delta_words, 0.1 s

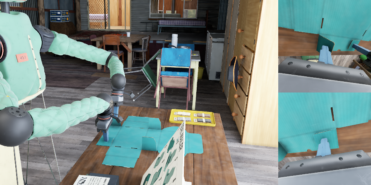R -159 626 1187, 2 99 14, -19 14 -97, 0. L -127 587 1370, -6 95 -30, -18 -31 -93, 0. Base. Camera 646, 0 30 95, 100 -1 0

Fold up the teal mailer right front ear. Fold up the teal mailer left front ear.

R right 1 down 4 tipaway 0 L left 4 down 21 near 23 tipaway 6 tipright 2 B500500500
